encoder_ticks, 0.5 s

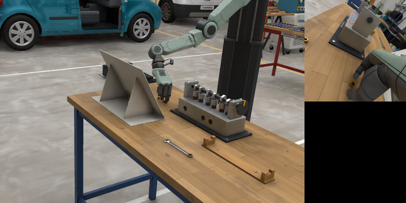R joints 50 41 35 38 -75 -94, 568 -384 882, 0 0 -100, 83 56 0, 17, tips 20 31 149, 20 82 150, 8 52 89, -13 49 79. Torso joints 801. Base. Camera 2387 -58 1549, -92 -20 -35, -23 97 7
2615,2512,2444,2484,1196,983,17,20,31,149,20,82,150,8,52,89,-13,49,79,801,0,0,2048

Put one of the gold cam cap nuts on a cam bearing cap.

2614,2528,2402,2489,1217,967,10,20,36,149,20,78,150,8,52,89,-13,49,79,801,0,0,2048
